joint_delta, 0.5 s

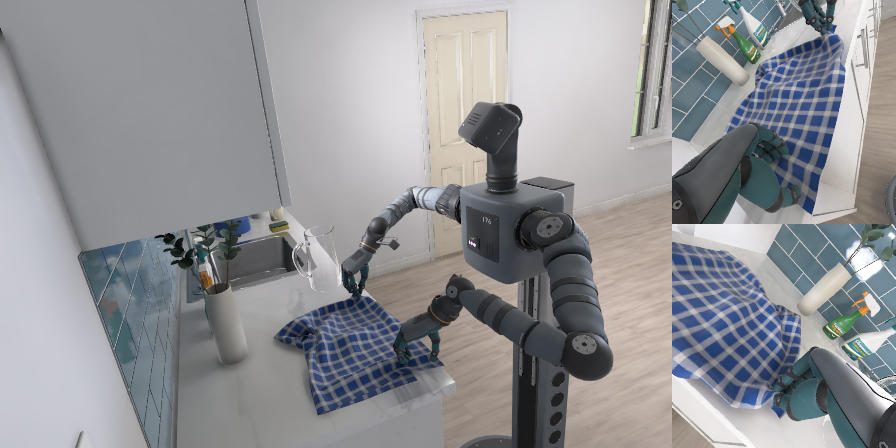R joints -42 79 30 133 -129 52 -146, 372 -287 48, 6 -3 -100, 98 19 5, 0, tips 15 38 125, 22 51 126, 1 50 126, -13 46 122, -28 49 109. L joints 49 50 -68 134 42 -70 38, 351 55 25, -1 0 -100, -75 66 1, 46, tips 15 -16 124, 21 -77 126, 4 -77 125, -13 -78 122, -28 -80 109. Torso joints 775. Camera 752 790 673, -29 -90 -32, -93 34 -13

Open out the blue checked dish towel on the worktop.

R500501499499500499501500t505538480i497479490m503489494r500501500l500500500 L480499489488474519497500t499500500i500500500m500500500r500500500l500500500
